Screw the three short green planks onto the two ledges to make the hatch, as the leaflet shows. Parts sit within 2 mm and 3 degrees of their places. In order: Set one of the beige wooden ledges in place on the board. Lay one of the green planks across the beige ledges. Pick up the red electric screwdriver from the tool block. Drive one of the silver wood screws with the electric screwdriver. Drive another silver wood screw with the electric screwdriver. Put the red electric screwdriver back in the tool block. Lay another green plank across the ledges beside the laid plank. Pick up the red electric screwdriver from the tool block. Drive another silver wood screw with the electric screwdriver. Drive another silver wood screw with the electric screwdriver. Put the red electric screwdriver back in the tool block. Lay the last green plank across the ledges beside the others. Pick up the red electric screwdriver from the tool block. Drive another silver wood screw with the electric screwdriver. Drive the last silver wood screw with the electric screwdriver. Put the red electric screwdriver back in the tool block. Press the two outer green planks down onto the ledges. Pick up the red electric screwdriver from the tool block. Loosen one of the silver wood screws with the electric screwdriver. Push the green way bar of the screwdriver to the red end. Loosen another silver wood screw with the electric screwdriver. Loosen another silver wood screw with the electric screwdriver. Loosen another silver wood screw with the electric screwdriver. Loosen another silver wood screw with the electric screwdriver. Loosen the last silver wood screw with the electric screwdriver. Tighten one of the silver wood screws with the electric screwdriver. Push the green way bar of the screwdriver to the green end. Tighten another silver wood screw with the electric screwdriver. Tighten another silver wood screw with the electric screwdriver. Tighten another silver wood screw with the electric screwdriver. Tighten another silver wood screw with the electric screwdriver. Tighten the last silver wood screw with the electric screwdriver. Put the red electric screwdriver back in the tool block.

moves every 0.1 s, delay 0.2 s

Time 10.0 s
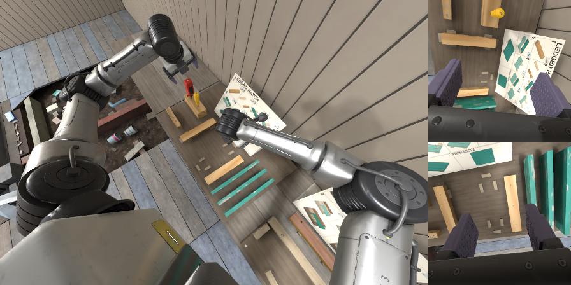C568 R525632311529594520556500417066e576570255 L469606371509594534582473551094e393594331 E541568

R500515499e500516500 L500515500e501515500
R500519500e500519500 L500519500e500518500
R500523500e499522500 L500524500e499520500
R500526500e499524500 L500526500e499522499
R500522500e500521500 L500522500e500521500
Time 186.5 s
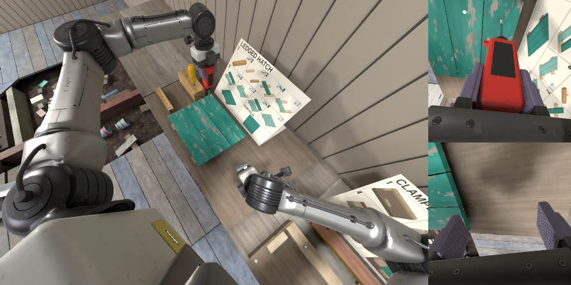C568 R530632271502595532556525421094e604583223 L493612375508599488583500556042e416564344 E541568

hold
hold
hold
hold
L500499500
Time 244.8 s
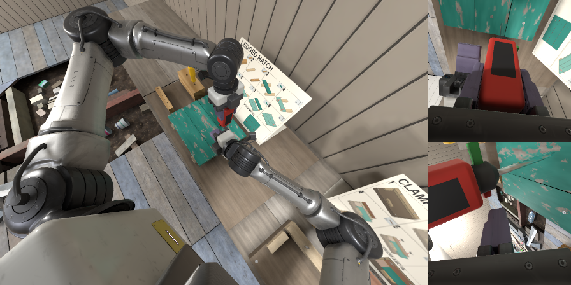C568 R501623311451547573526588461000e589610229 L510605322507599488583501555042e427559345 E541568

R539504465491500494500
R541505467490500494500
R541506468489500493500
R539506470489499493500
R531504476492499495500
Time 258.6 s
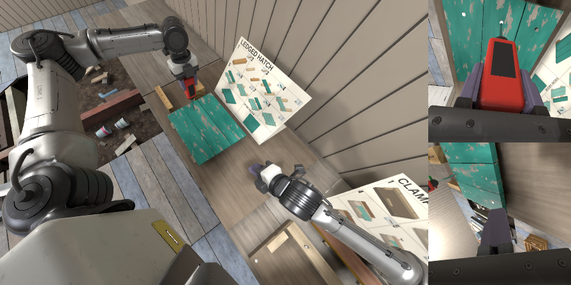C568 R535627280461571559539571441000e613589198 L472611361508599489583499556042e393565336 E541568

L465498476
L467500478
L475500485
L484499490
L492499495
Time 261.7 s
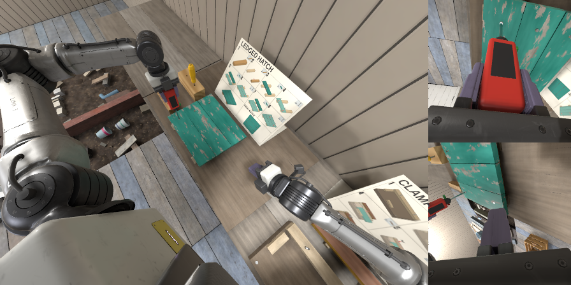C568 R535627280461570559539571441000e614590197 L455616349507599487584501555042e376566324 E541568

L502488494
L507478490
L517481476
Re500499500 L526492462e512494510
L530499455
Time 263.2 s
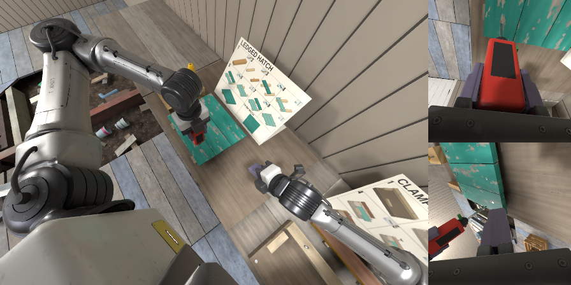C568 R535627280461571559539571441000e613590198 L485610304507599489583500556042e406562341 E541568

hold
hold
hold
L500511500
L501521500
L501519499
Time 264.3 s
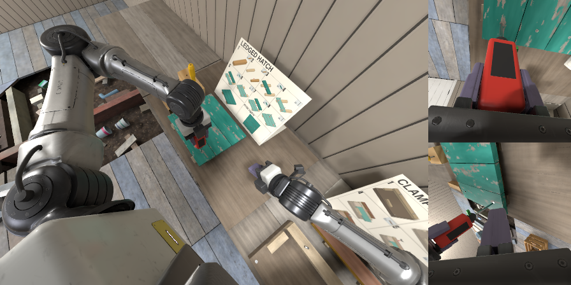C568 R535627280461571559539571441000e613590197 L486617304507599488583501556042e408566341 E541568

L500517498
R500500499 L500500499499499500500
hold
hold
hold
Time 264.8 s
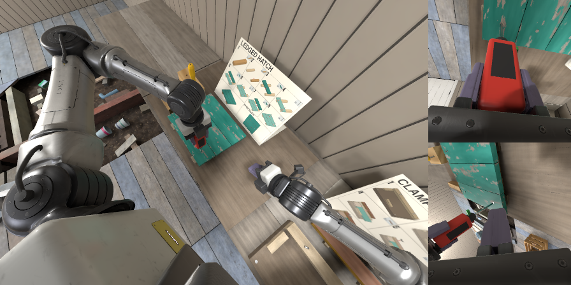C568 R535627280461571559539571441000e613590197 L486617304507599488583501556042e408566342 E541568

hold
L500503498500499500500
L499506497501499499500
L499509498
L500510499
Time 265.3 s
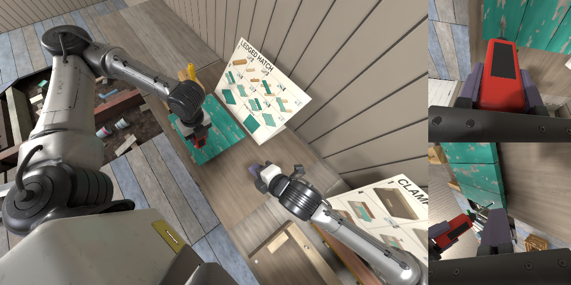C568 R535627280461571559539571441000e613590197 L486618303507599489584500555042e408566342 E541568

L501512498
L501514498
L500515498
hold
L500516498
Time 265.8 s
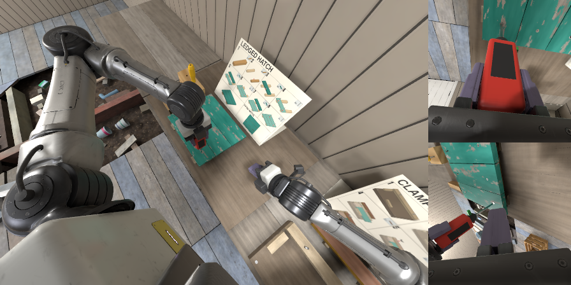C568 R535627280461570559539571441000e613590197 L486618303507599489584500555042e408566342 E541568

hold
hold
hold
hold
L500516497
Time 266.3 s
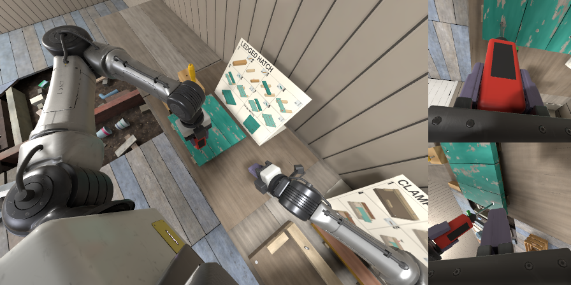C568 R535627280461570559539571441000e613590197 L486617303507599489584501555042e408566342 E541568

L499508498
L499499498
L501488500
L506479504
L518482513
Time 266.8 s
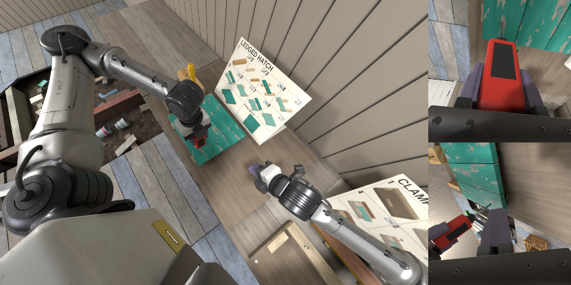C568 R535627280461571559539571441000e613590198 L485616303507599490583500556042e408566342 E541568

L530492521
L535497523e529495506
L532499522e526496505
L524499517e521498503
L516500512e513498502
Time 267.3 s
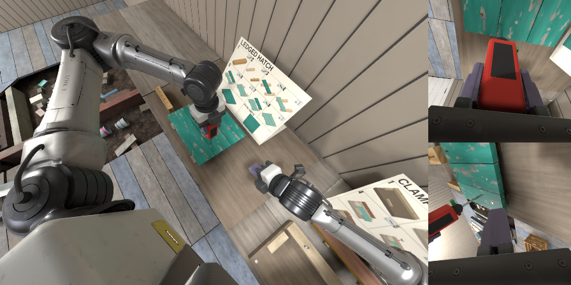C568 R535627280461571559539571441000e613590198 L500610313507599489583500556042e419562345 E541568

L508500506
L503499502
hold
hold
L500510500
L500520500
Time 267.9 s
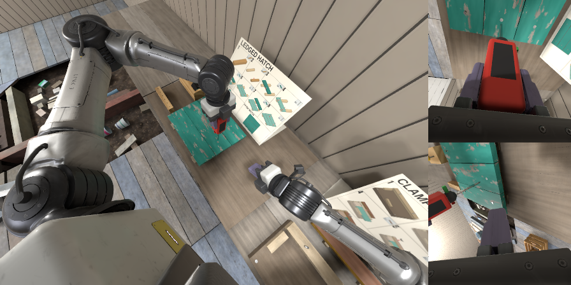C568 R535627280461571559539571441000e613590197 L504611317508599489583500556042e423562345 E541568

L500518500
L500510500
L500506500
L500508500
L500510499
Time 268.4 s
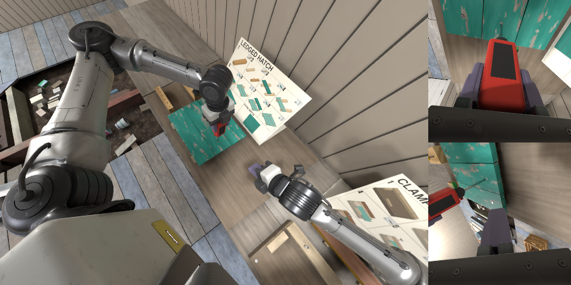C568 R535627280461571559539571441000e613590197 L505617316508599489583500556042e423565345 E541568

L500510499
L500512499
L500514499
L500515498
hold
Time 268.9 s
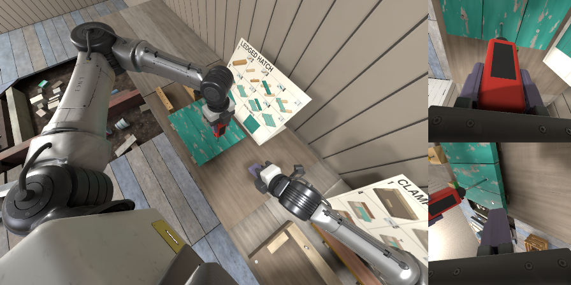C568 R535627280461571559539571441000e613590197 L505618316507599488584501554042e424566345 E541568

L499516498
hold
hold
hold
hold
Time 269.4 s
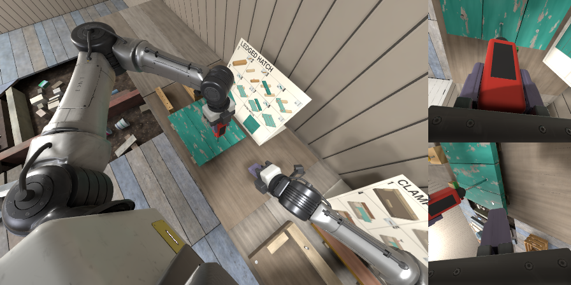C568 R535627280461570559539571441000e613590197 L505618316507599488584501555042e424566345 E541568

hold
hold
hold
hold
L499517498
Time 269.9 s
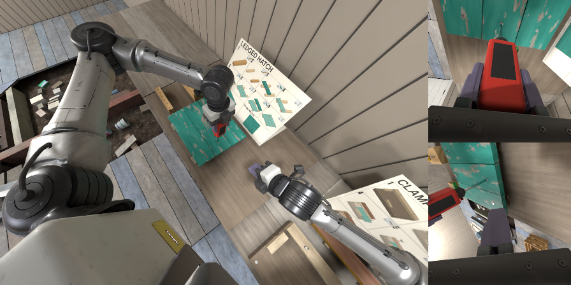C568 R535627280461570559539571441000e613590197 L505617317507599488584501555042e424566345 E541568

L499509498
L499500498
L500489500
L504479504
L518482513
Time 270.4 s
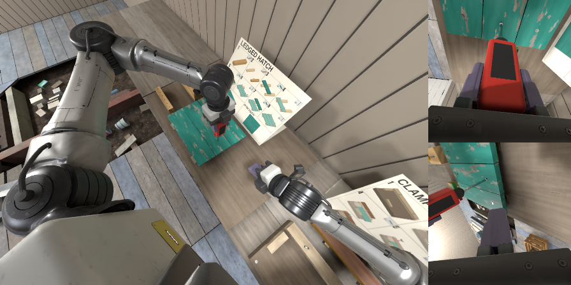C568 R535627280461571559539571441000e613590197 L505617316507599489583500555042e423565345 E541568

L531492520e527492502
L535497522
L532498521
L524500517
L517500512
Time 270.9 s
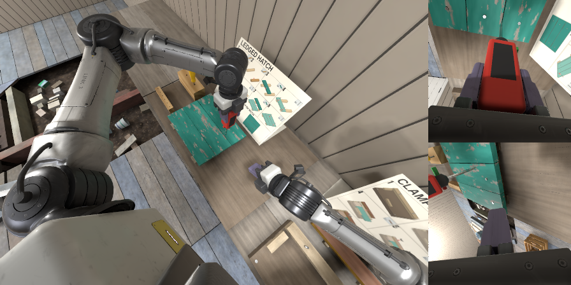C568 R535627280461571559539571441000e613590197 L517611325507599489583500556042e435562346 E541568

L509499506
hold
hold
hold
L500511500
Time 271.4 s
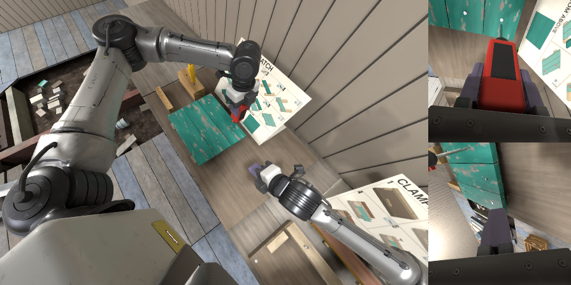C568 R535627280461571559539571441000e613590197 L523611329508599489583500556042e439563346 E541568

L501521500
L500519500
L500510500
L500506500
L500508500
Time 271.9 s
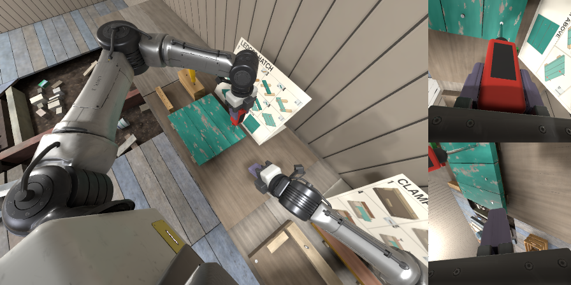C568 R535627280461571559539571441000e613590198 L524617329508599489583500556042e439566346 E541568

L500510499
L500511499
L499513498
L499514498
L499515498
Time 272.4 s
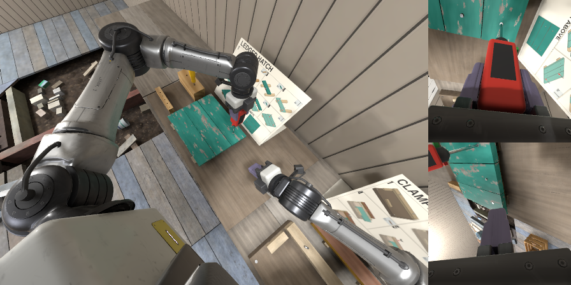C568 R535627280461571559539571441000e613590197 L524618329508599488581501558042e440567346 E541568

L499516498
L499517498
hold
hold
hold
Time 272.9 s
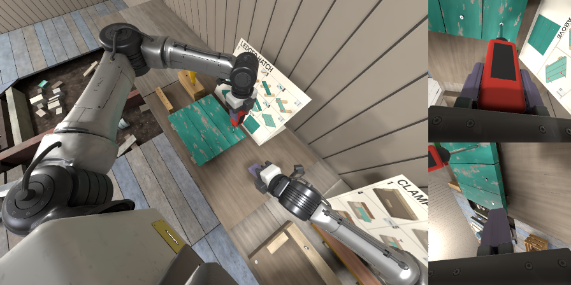C568 R535627280461571559539571441000e613590197 L524618329507599488584501555042e440567346 E541568

hold
hold
hold
hold
hold
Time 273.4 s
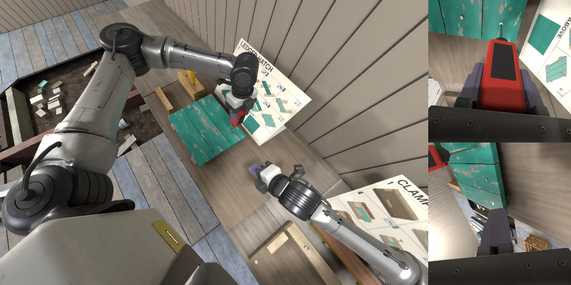C568 R535627280461571559539571441000e613590197 L524618329507599488584501555042e440567346 E541568

hold
hold
hold
hold
L499517497
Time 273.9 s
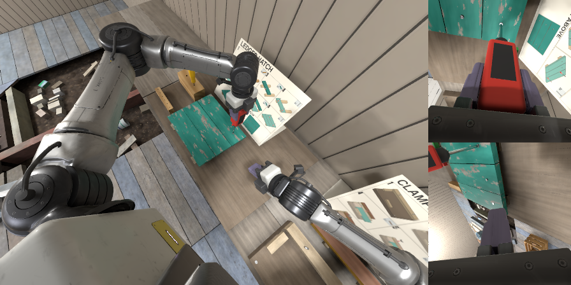C568 R535627280461570559539571441000e613590197 L524618329507599488584501555042e440567346 E541568

L498509498
L498499498
Re500500500 L496487498e496490500
L492475496
L480474490
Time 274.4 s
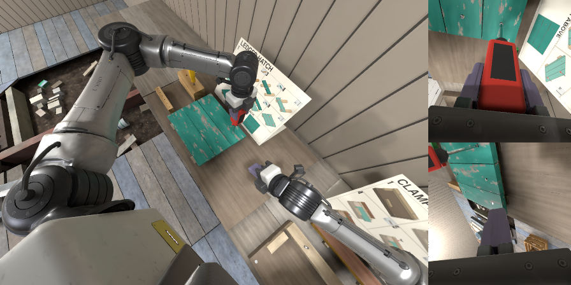C568 R535627280461571559539571441000e613590198 L523616329508599489583499556042e439565346 E541568

L469482484
L470489484
L478493488
L490496495
L497498499
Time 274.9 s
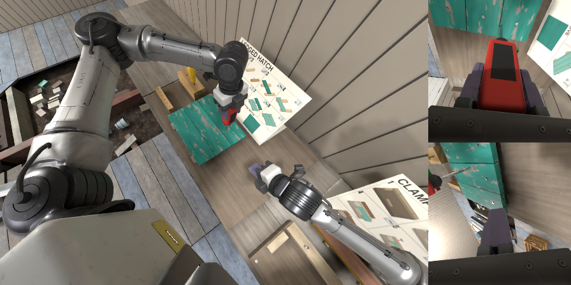C568 R535627279461571559539571441000e614590198 L511607323508599489583499556042e427561346 E541568

L500499500
hold
R500500503
R500499515503500502500
R499497529506500504500
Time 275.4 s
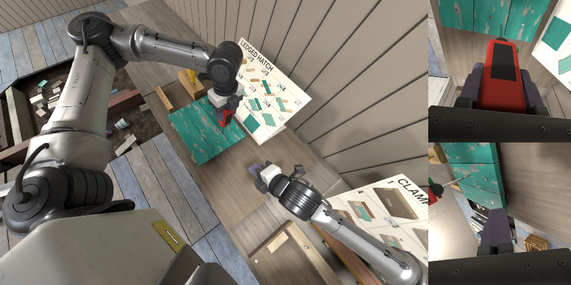C568 R535627280461571559539571441000e613590198 L510606322508599489583500556042e427561346 E541568

R499496541508500505500
R498495549509500506500
R498495552510500507500
R497495552510500506500
R492495551509500505500
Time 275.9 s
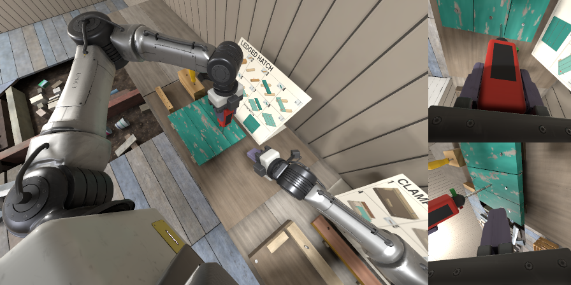C568 R534625296456561566534579449000e610593206 L510606322508599489583500556042e427561346 E541568

R485496549507501504500
R479498544504501502500
R475500538
R478500528
R484500517
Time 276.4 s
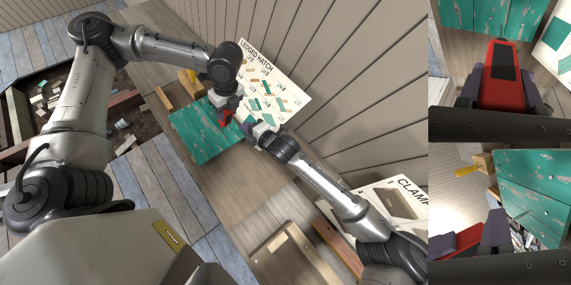C568 R526623325451547573526588461000e597596228 L510606322508599489583500556042e427561346 E541568

R489500505
R492500498
R493500495
R493500496
R495500497
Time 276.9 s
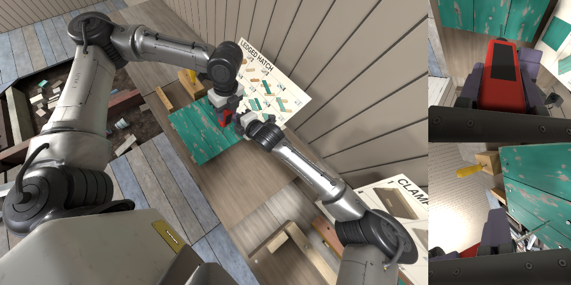C568 R519623331451547574526588461000e592599233 L510606322508599489583500556042e427561346 E541568

hold
hold
hold
R509500500
R517500497 L498499501
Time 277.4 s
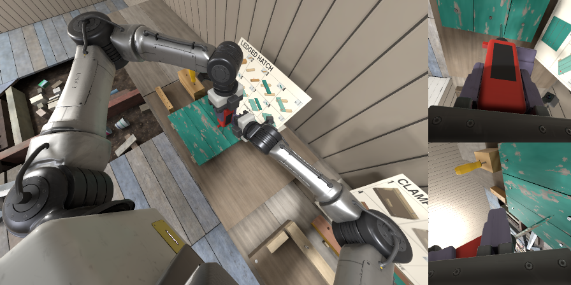C568 R517623329451547574526588461000e592599233 L510606322508599489583500556042e427561346 E541568

R525500483 L489500506
R527501469500500501500 L478501511
R525504469497505502500 L467502516
R520506478493510503500 L461503520e456502491
R512508492492513504500 L457503522e455500487
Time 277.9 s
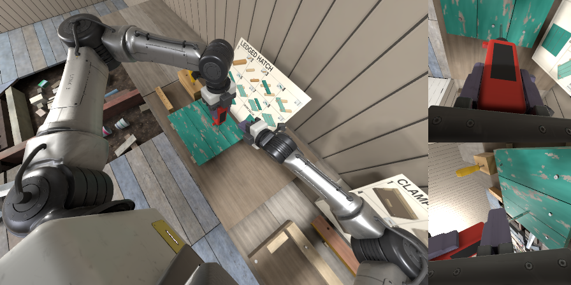C568 R530624319453548574524588459000e601598221 L501607326508599489583500556042e416562344 E541568

R507509503491514504500 L457502523e455500485
R504510506490515504500 L457502522
R504507507490516504500 L458501522
R504511506490516504500 L458504522
R504509505490515504500 L458503522
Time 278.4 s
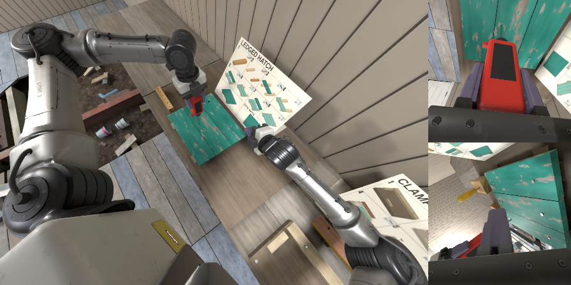C568 R534628319469558575504580440000e598606219 L477609338508599489583500556042e392563335 E541568

R504510505490515504500 L460503521
R504509506490516504500 L463502519
R504510505490516504500 L471501515
R504509505491516504500 L480500511
R504509505491515504500 L491500506
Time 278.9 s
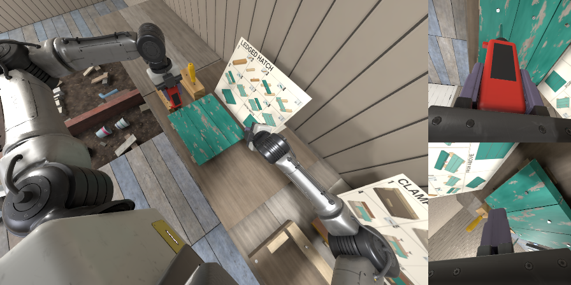C568 R537634322486570570478566428000e592610225 L457611348508599489583500556042e377565325 E541568

R504509505490515504500
R504509505490515504500 L500499500
R504509504490516504500
R503509504490516504500
R503509504490515504500
